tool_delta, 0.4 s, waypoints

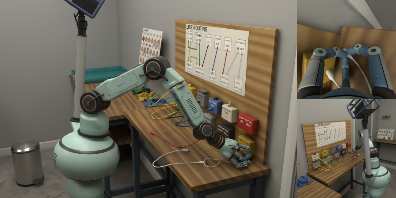R 429 701 1276, 80 59 -3, -59 80 3, 5, tips 0 -6 129, 13 2 133, -12 3 133. Base. Camera 714, -1 29 96, 100 2 0

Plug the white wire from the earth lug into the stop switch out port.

R500489494502500500495t500495504i496503499m503502499 B500500500
